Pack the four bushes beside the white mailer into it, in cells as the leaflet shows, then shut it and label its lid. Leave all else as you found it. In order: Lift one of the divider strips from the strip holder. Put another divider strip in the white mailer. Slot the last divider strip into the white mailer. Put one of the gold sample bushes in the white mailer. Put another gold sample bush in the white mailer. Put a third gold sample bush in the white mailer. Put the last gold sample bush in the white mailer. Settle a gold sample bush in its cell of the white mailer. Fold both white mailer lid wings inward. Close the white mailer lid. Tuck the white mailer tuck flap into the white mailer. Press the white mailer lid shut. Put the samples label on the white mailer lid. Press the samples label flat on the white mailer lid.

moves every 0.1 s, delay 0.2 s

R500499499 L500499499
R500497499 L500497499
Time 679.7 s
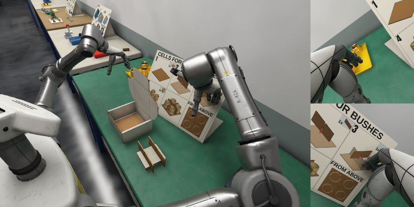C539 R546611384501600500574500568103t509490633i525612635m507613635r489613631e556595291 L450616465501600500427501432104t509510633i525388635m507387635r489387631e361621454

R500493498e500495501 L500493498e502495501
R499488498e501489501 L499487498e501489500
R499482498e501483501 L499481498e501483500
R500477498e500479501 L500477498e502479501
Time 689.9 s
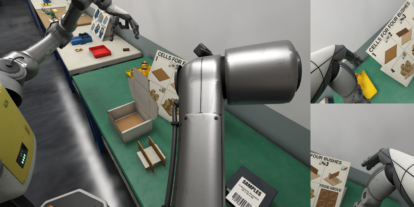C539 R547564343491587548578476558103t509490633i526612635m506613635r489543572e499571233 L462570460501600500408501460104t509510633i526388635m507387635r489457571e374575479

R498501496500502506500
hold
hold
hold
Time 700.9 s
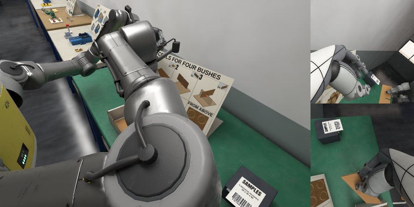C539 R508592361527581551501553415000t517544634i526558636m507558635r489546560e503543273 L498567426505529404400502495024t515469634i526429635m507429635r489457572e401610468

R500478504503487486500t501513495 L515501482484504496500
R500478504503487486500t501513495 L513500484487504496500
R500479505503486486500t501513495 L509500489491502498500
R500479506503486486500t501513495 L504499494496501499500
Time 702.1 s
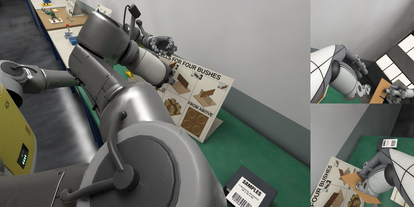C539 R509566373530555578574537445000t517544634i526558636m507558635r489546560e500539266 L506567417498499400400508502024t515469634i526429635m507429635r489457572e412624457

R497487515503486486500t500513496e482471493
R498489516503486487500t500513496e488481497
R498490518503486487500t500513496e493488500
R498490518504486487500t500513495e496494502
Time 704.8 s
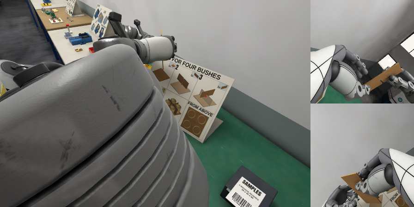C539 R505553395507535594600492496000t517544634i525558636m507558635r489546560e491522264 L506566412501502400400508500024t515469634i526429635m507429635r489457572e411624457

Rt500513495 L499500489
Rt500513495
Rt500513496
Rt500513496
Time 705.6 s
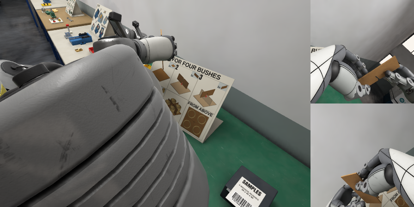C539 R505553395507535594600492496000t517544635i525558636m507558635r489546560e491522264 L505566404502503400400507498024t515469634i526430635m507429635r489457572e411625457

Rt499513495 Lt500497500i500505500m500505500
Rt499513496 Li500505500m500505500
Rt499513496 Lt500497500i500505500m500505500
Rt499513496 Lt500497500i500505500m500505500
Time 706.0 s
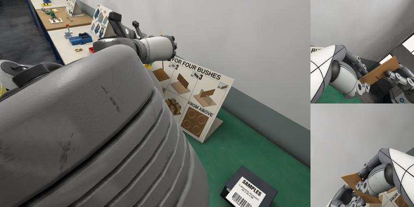C539 R505553395507535594600492496000t517544634i525558636m507558635r489546560e491522264 L506566404502503400400507498013t516465634i526435635m507436635r489457572e411625457

Rt499513495 Lt500497501i500505500m500505500
Rt499513495 Lt500497501i500505500m500505500
Rt499513495 Lt501496500i500504500
Rt499513495 Lt501494500
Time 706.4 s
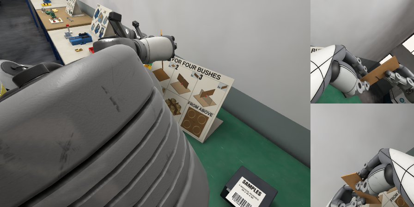C539 R505553395507535594600492496000t517544635i525558636m507558635r489546560e491522264 L506566404502503400400507498004t517462634i526441636m507442636r489457572e411625457

Rt499513495 Lt501494498i499503499m500502499r500500499
Rt499513495 Lt501490496i498505497m499505497r500500497
Rt499513495 Lt501486495i498507497m499507496
Rt499513495 Lt501487495r500500497
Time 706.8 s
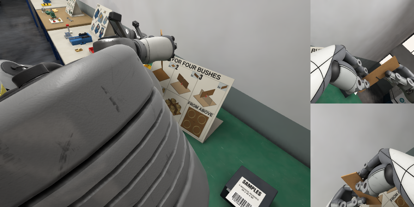C539 R505553395506535594600492496000t517544634i525558636m507558635r489546560e491522264 L506566404502503400400507498000t517460635i526443636m507444636r489457572e411625457

Rt499513495 Lt501487496r500500497
Rt499513495 Lt501487496r500500497
Rt499513495 Lt501487496r500500497
Rt499510497i499495498m500497499 Lt501487496r500499497
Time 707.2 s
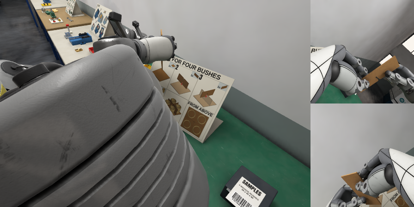C539 R505553395507535594600492496000t517544634i525558636m507558634r489546560e491522264 L506566404502503400400507498000t517459634i526444636m507445635r489456568e411625457

Rt500503499i500498499m500499499 Lt501487496r500499497
Rt500499500i500501500m500501500 Lt501487495r500499497
Lt501487495r500499497
Ri500501500m500501500 Lt501487495
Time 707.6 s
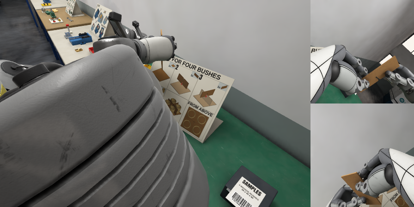C539 R505553395507535594600492496000t517543634i526558636m507558635r489546560e491522264 L506566404502503400400507498000t517459634i526444636m507445635r489456564e411625457

Rt500499500i500501500m500501500 Lt501487496r500499498
Rt500497500i500503500m500503500 Lt500487496r500499499
Rt499493499i499507499m500507500r500499503 Lt500487496
Rt499491500i500509500m500510501r500499506 Lt500487496
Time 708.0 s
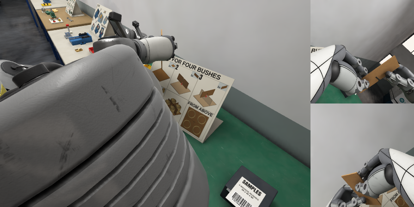C539 R505553395507535594600492496003t517541634i526560636m507560635r489546560e491522264 L506566404502503400400507498000t517459634i526444636m507445635r489454560e411625457

Rm500507501r500499507 Lt500487496
Rr500499506 Lt500487495
Ri500501500r500499505 Lt500487495
R499499497r500499504 Lt500487495
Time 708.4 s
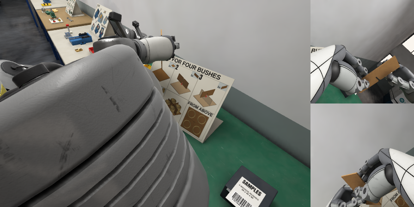C539 R505553395507535594600492496020t516533634i526569636m507569635r489545566e491522264 L505566404502503400400507498000t517459634i526444636m507445635r489454560e411625457

R498495489e495495491 Lt500487496
R498492479e487488481 Lt500488496
R496490467e480482470 Lt500488496
R495492462500502502500e475480468 Lt500487496
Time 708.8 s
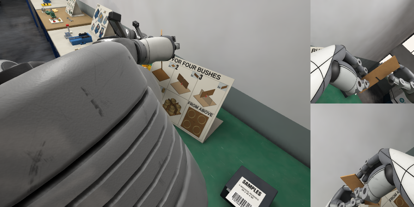C539 R505552393507535594600492496021t515532634i526569636m507570635r489544571e490521263 L506567404502503400400507498000t517459634i526444636m507445635r489454560e411625457

R495500469499507507500e475477483 Lt500487496
R496509482497511512500 Lt500487496
R496515491496513514500 Lt500487496
R496519493496514514500 Lt500487496i498507497
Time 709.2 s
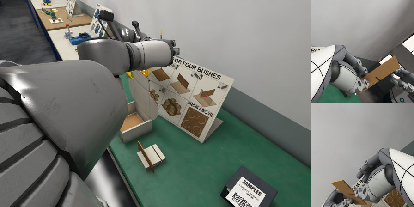C539 R504551379510535593599498490021t515532634i526570636m507570635r489544571e481513252 L505566404502503400400507498000t517459634i526444636m507445635r489454560e411625457

R496519492496515514500 Lt500487495
R495519491496515514500 Lt500487495
R495518491496514513500 Lt500487495
R495519492496514513500 Lt500487496
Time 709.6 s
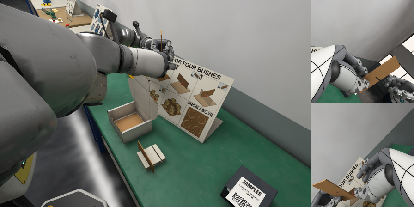C539 R504559376520542588594517470021t515532634i526570636m507570635r489544571e475506256 L506566404502503400400507498000t517459634i526444635m507445635r489454560e411625457

R496519492496514514500 Lt500487496
R495519492497514514500 Lt500487496
R496519492497514514500 Lt499487496
R496519492496514514500e499497517 Lt499487496
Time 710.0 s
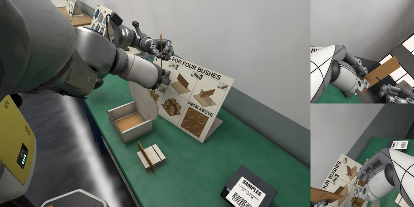C539 R503567372527551582581533452021t515532634i526570636m507570635r489544571e471501262 L506566404502503400400507498000t517459634i526444635m507445635r489454560e411625457

R496518491496514514500e501499515 Lt499487495
R496518491496514514500 Lt499487495
R496518491496513514500 Lt499487495
R496518491497513513500 Lt499487496
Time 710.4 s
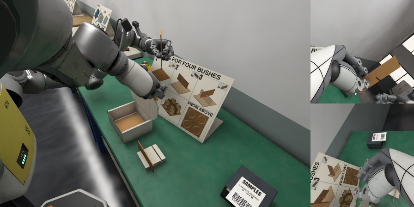C539 R502576368532560573562545436021t515532634i526570636m507570635r489544571e470499268 L505566404502503400400507498000t517459634i526444635m507445635r489454560e411625457

R497518491497514513500 Lt499487496
R498519491497514514500 Lt499487496
R498519491497513514500 Lt499487496
R498518491497513514500 L499498498501500500500t499487496
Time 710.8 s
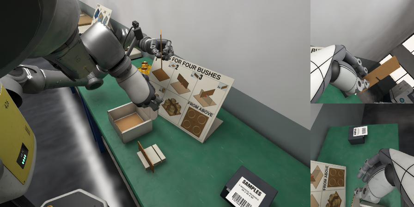C539 R500585364533569564538552424021t515532634i526570636m507570635r489544571e471499273 L505566404502503400400507498000t517459634i526444635m507445635r489454560e411625457

R497518491496513514500e508506512 L498497497504499501500t499487496
R497519491496513514500 L495495495509497502500t499487495
R497518491497514513500 L493493493513495504500t499487495
R497518491497514513500 L492492490515495505500t499487495
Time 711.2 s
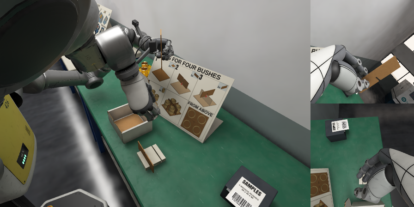C539 R500594361529579555512554416021t515532634i526570636m507570635r489544571e474501277 L505566404503507400400506498000t517459634i526444635m507445635r489454560e411624457

R498518491497513514500 L492492489517495506500t499487496
R498519491497513514500e514514507 L492492490517494506500t499487496
R499519490497513514500e514514506 L493492490517494505500t499487496
R498519490497514514500e515516505 L492492490517495505500t499487496i498506498
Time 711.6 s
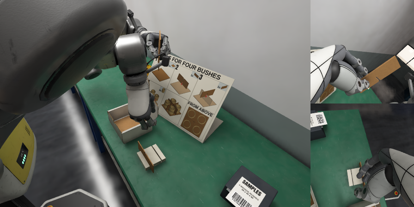C539 R498602357523586546485550415021t515532634i526570636m507570635r489544571e478506280 L503564400509529405400500491000t517459634i526444635m507445635r489454560e409613464

R498519491497514514500e516518503 L492493490517495505500t499487496
R498519491497513513500e517521502 L493494490516494505500t498487495
R499519490497513513500e523528496 L493495489516494505500t498488495
R499519490498513514500e525532493 L493495489517495506500t498488495i498507497
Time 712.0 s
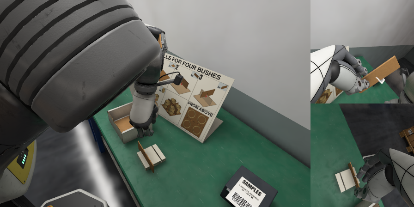C539 R497611353513591538459540418021t515532634i526570636m507570635r489544571e484512282 L500563397513552415402496482000t517459634i526444636m507445635r489454560e410599468

R499519490498514514500e525536490 L493496489517495506500t498488496
R499519490497513514500e523536491 L493498489517494506500t498487496
R499519490497513514500e521535491 L493499489517494505500t498487496m500505498
R498519491497513513500e519536489 L493499489517495505500t498487496
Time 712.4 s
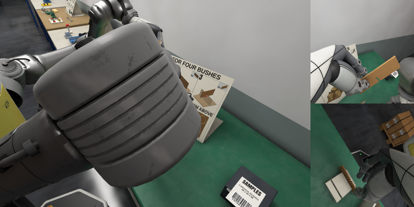C539 R496619349502594533437527428021t515532634i526570636m507570635r489544571e493523279 L498563394515571431404493473000t517460634i526445635m507445635r489454560e413585468

R498520491498514513500e518538488 L493500489517495506500t498487496
R499519490498514513500e514534489 L493502489517495506500t498487496
R499517491498512512500e512530490 L493502489517495506500t498487496i498506498
R498514493498509510500e510529491 L493503489517494505500t498487496
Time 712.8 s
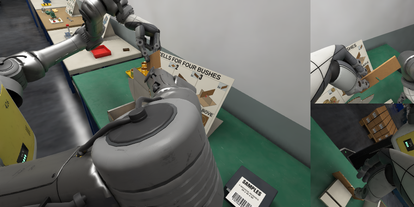C539 R495627345490595530420510441021t515532634i526570636m507570635r489544571e501538274 L495564390513586451407493463000t517459634i526445635m507445635r489454560e418572465

R498507496499505506500e506520494 L493503489517494505500t498487496m499506497e513468484
L493504489516495506500t498488496e509464483
L493502490516495506500t498488496e507461482
R498499500 L493503491516495505500t498488496e507462480
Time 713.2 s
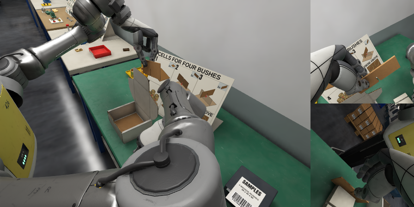C539 R494632343482594529413499450021t515532634i526570636m507570635r489544571e504548269 L493566386509596474411496454000t517459634i525444636m507445636r489454560e424560458

L494503492515495504500t498488496e505465481
L495502493512496504500t497488496e504471483
L497501496t497488496e502484489
Lt497488496
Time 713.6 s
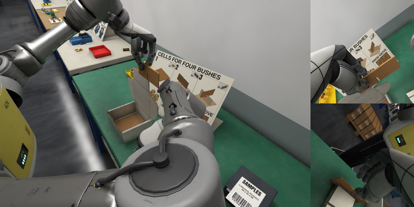C539 R494632343482594529413499450021t515532634i526570636m507570635r489544571e504548269 L491568384503600496415501448000t517459634i525444636m507445635r489454560e426543451

L499500501500500500500t497488496
Lt497488496
Lt497488496
L498499499t497488496
